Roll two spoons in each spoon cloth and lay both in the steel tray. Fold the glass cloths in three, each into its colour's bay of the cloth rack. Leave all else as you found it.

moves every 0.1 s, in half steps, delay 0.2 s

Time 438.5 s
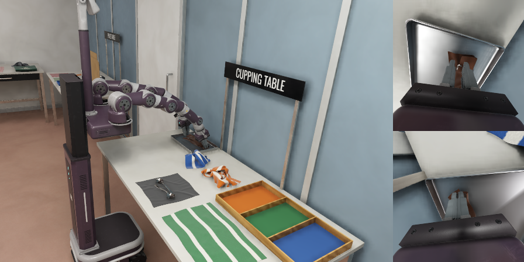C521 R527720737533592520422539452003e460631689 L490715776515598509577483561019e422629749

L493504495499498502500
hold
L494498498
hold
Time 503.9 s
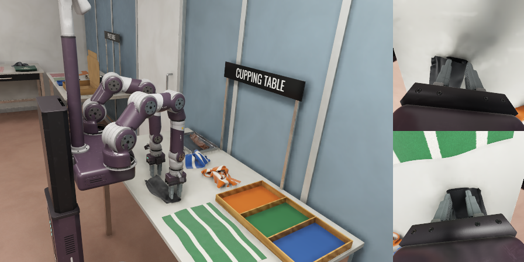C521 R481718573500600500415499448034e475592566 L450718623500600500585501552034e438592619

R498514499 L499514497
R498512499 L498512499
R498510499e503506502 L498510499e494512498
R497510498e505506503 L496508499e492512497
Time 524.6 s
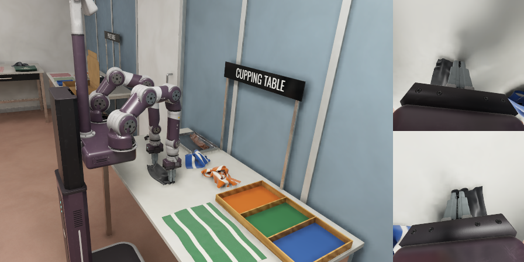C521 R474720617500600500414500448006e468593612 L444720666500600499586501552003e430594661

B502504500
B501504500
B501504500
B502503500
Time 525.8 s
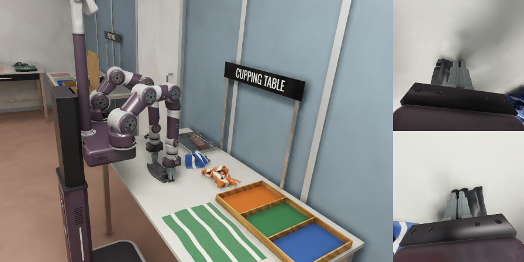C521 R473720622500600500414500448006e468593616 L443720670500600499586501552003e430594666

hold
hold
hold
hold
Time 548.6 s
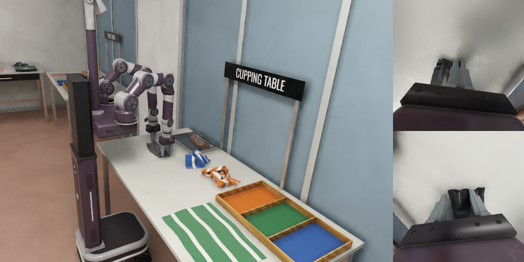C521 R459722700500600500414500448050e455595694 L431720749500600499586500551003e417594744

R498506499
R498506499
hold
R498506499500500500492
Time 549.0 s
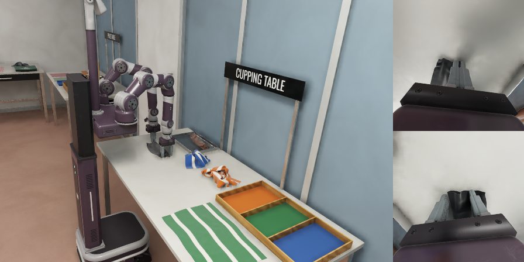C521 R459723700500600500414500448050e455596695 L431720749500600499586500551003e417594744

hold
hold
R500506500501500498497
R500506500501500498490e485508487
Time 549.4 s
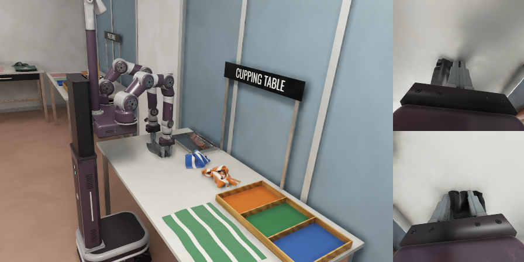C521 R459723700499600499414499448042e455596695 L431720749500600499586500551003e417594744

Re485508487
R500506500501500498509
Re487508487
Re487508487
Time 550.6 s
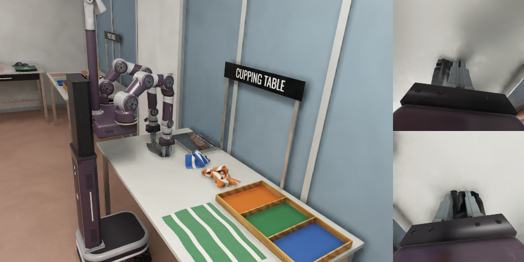C521 R459723700499600500415499448024e455596695 L431720749500600499586500551003e417594744

R497506501501500498490e483508489
R497506501501500498493
R497506501501500498493
Re490510490
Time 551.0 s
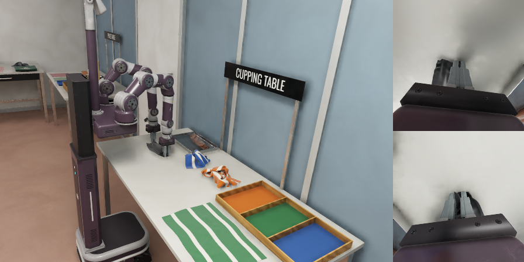C521 R459723700500600500415500448013e454596695 L431720749500600499586500551003e417594744

Re490510490
Re491510492
Re493510493
Re493510493
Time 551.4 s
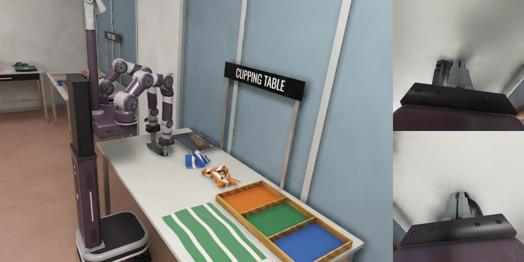C521 R459723700500600500415500448007e453596694 L431720749500600499586500551003e417594744

Re493510493
Re493510493
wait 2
R500502500 L500496500
R500496500 L502492501
R502486501 L506486502
R504478501e493482488 L506482502e502494501
R509476501e493482488 L506482502e500486500
R511476502500500500495e497480491 L511482502e500486500
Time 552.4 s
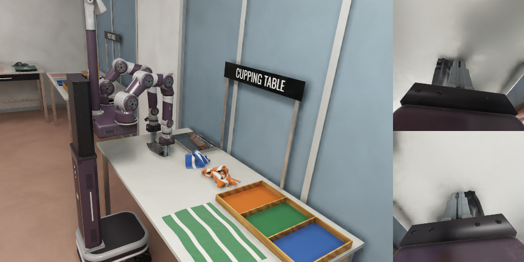C521 R460721701500600500415500448006e453594693 L432718749500600499586501552003e417592744

R511476505e498482492 L509486504e500490500
R511480505e500484493 L509488504e500492500
R513482506e501486496 L509486504e498490499
R513482506e501490496 L509484504e497490501
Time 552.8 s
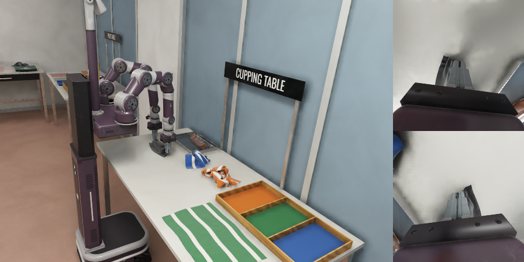C521 R462716702500600500415500448005e452590691 L434715750500600499586501551003e417590744

R508484503 L505488503
R506488502 L503492502
R502492501
L500496500
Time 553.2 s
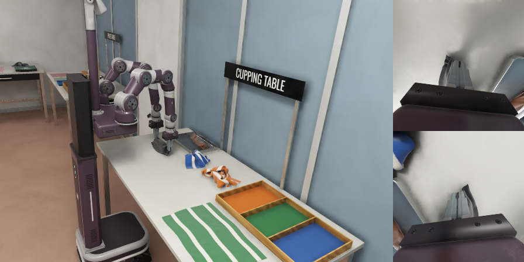C521 R465713703500600500415500448005e452587690 L436712751500600499586501551003e416588744

hold
R498500499
hold
L498500499
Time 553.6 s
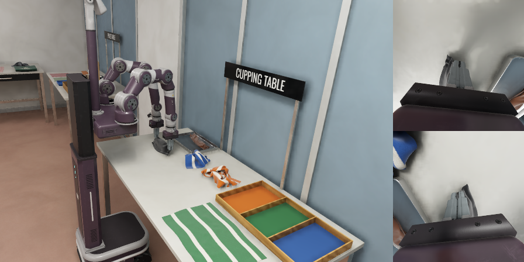C521 R465712703500600500415500448005e452587690 L436712751500600499586500552003e416588744

hold
hold
hold
hold
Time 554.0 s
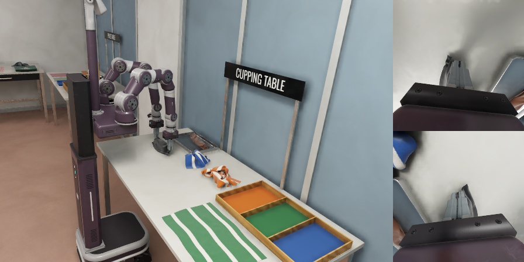C521 R465712703500600500415500448005e452587690 L436712751500600499586501551003e416588744

hold
hold
hold
hold
hold
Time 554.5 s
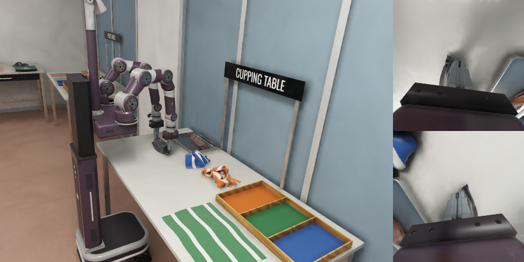C521 R465712703500600500415500448005e452587690 L436712751500600499586501551003e416588744

hold
hold
hold
hold
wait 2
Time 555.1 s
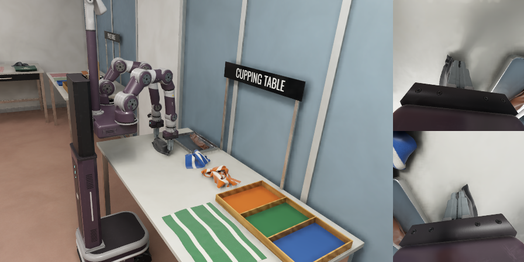C521 R465712703500600500415500448005e452587690 L436712751500600499586501551003e416588744

hold
hold
hold
hold
hold
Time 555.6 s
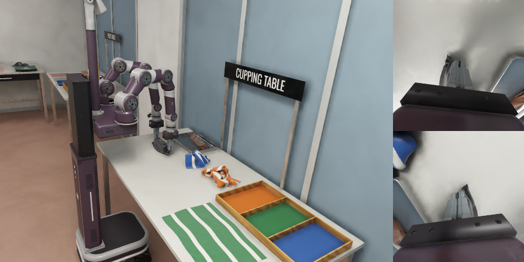C521 R465712703500600500415500448005e452587690 L436712751500600499586501551003e416588744

hold
hold
hold
hold
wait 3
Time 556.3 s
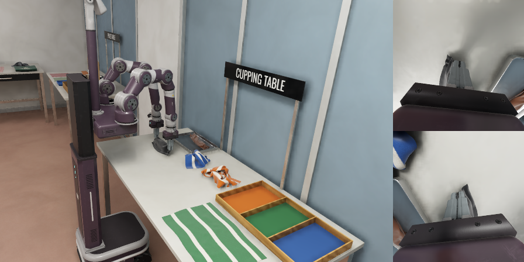C521 R465712703500600500415500448005e452587690 L436712751500600499586501551003e416588744

hold
hold
hold
hold
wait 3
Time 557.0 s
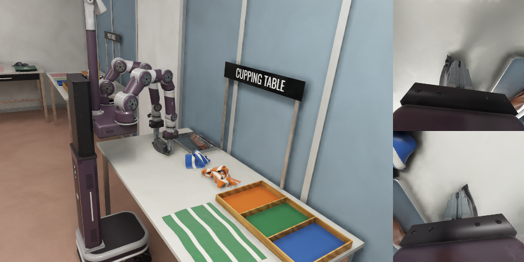C521 R465712703500600500415500448005e452587690 L436712751500600499586501551003e416588744

hold
hold
hold
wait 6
R504494501 L504494501501500498500
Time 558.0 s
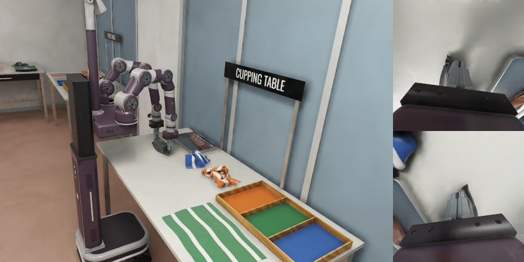C521 R465712703500600500415500448005e452587690 L436712751500600499586501551003e416588744

R509488504 L509488504
R515482506 L514482505
R519478508501500498500 L519478508501498498500
R525474512501502496500 L525474512
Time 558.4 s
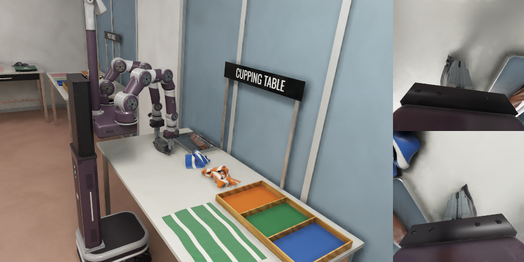C521 R467710704500600500415500448005e453586690 L438710752500600500586500551003e416587744

R532472514 L530472513502500497500
R535472516501500498500 L536472515
R538476516502498497500 L538476516502500497500
R542480516503500495500 L541480518503500495500
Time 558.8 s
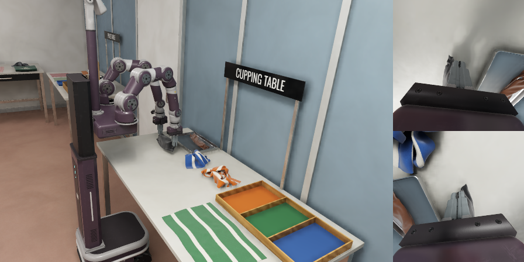C521 R474704708502600501414502448005e453583688 L445704755502600501585497552003e416584744

R544484520506500492500 L541484518504500493500
R543488519504500491500 L544488520506500492500
R545492519504500491500 L544492520506500492500
R546494521506500492500 L544494520504500491500
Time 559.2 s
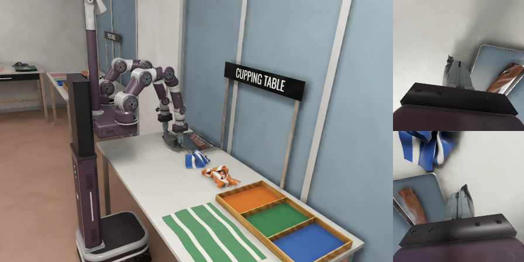C521 R484701712507600504415508448005e455583687 L455701760507600504585492552003e417584745

R543494522506500492500 L543492519504500491500
R543494522506500492500 L543494519506500492500
R544492520506500492500 L544494520506500492500
R543494519504500491500 L543496519506500492500
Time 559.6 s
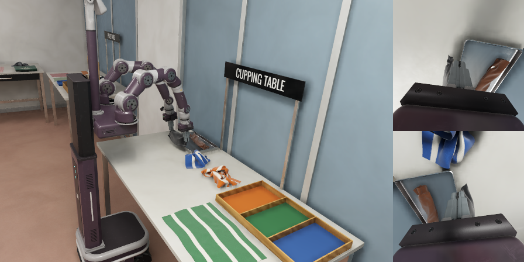C521 R495700718513599508416515449005e458585688 L466700765513599508584485551003e419587746

R541494521504500491500 L541496521505500489500
R541494521507500490500 L543498522505500489500
R541494521507500490500 L543496522507500490500
R543494522506500492500 L541496521506500492500
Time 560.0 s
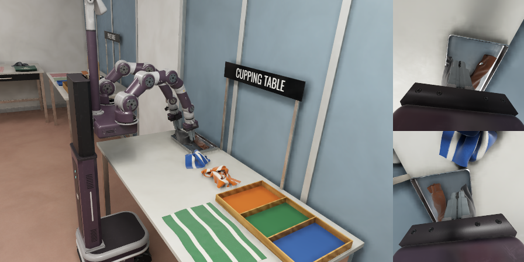C521 R504700722519598511417522449005e460588688 L475700770519598511583478551003e422590747

R540498520504500493500 L541496521506500492500
R541502521506500492500 L542498524506500492500
R541502521504500491500 L544500525504500491500
R540506520504500491500 L541506521504500491500
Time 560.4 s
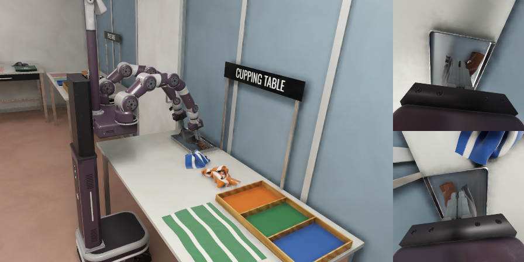C521 R514700727524596515418528450005e463593689 L485700775524596515582472550003e424595748

R534514518506500492500 L535514516506500492500
R516528508 L517526507
R497538498500502500500 L497538498500500500500
R477538487496500507500 L479538488496502507500
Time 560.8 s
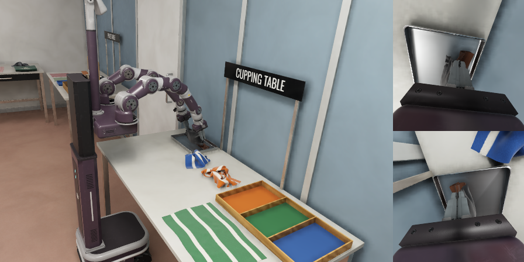C521 R521704731528594517420533451005e466600690 L492704779528594517580467549003e427603750

R466532482492500512500 L466532482492500512500
R461532479492500516500 L461530479491500513500
R463530480492500516500 L462530477492500516500
R468528483492500516500 L467528480492500516500
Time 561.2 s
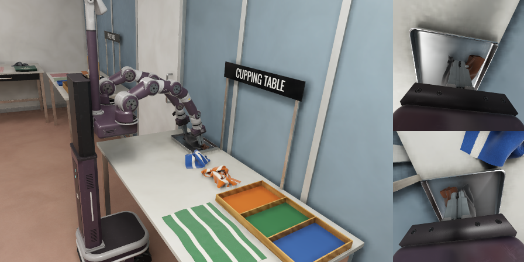C521 R515712728521597513417524450005e466605691 L486712775521597513583475550003e428607750

R474526485492500516500 L474524482490500515500
R477522487492500512500 L477522487492500512500
R482516488496500507500 L482518490496500507500
R487512491497500505500 L487512494497500505500
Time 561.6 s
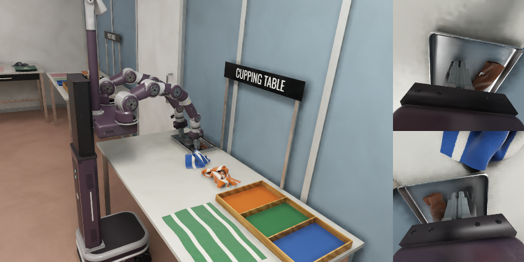C521 R509718724510599506415512449005e467610691 L481718772510599506585488552003e429611750

R492510494498500503500 L490508493
R495504497 L495504497
R497500498
L496502499
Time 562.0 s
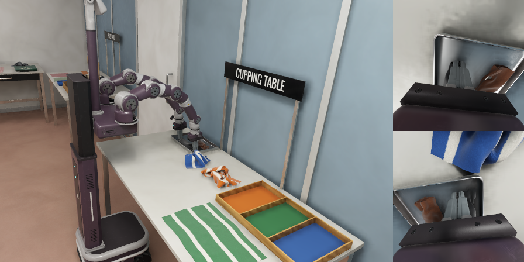C521 R508721723508600504415509448005e467611691 L479720771508600505585491552003e429613750

hold
hold
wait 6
R498498499500500500514 L498502499499500502515
R498498499500500500512 L497504501499500502513
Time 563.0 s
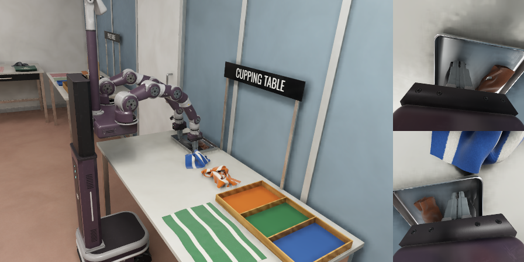C521 R508721723508600504415509448005e467612691 L479720771508600505585491552003e429613751

L497500501
R498494499 L498494499
R498482496 L496482499
R496468495 L493468500
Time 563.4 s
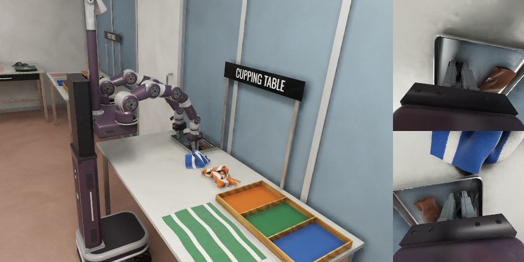C521 R508721723508600504415509448017e467611691 L479721771507600504585492552016e429613751

R492454490 L488452499
R487444484499500502505 L481444497500500500506
R475448476 L466448489501500503500
R465456466498500503500 L452456482499500504503
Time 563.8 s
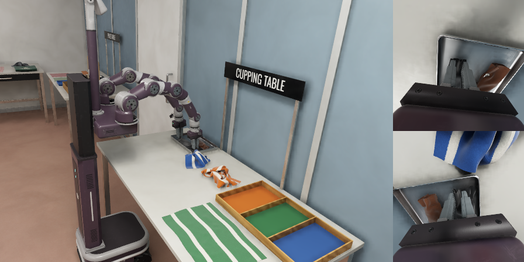C521 R507713722508600505415509448017e466601690 L477713771508600504585491552016e427603750

R458464462497500505497 L444464479497500505500
R455468462497500505500 L441470480497500505500
R452470460497500505500 L441470480497500505500
R450472459497500505500 L442468478497500505500
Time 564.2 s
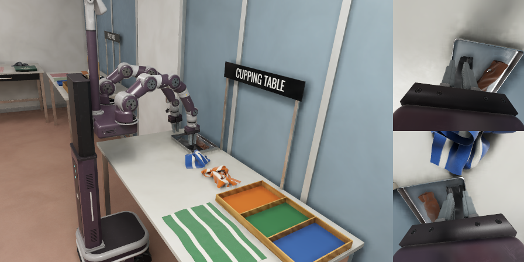C521 R499704714506600503415506448019e463589686 L467704767506600503585493552019e422591749

R452472460497500505500 L442470475498500506500
R454474461497500505500 L444474476498500506505
R459476465497500505505 L449478480497500505500
R467478470 L458480484
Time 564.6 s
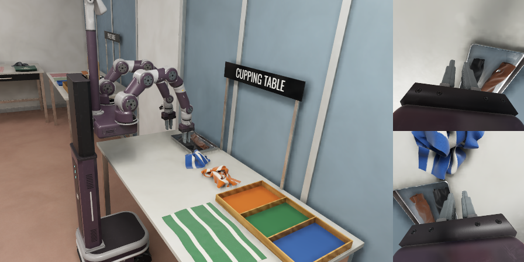C521 R489698706503600502415503448019e458580682 L455698762503600502586497552019e416581746

R474484478498500503500 L467486488498500503497
R481490485 L477490491
R491494492 L488494497
hold
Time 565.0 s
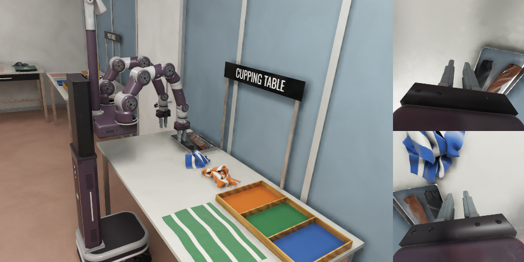C521 R483694700501600500414501448024e456575680 L446694759501600500586499552021e413576745

R498498499
R498498499499500502503
hold
R498498499500500500494
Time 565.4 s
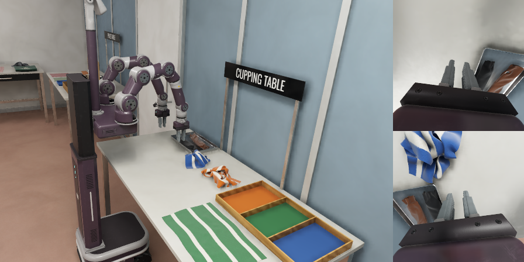C521 R482694699500600500414500448025e456575680 L446694759500600500586500552021e412576745

hold
hold
R492498490 L483494503
R484496477 L468492512
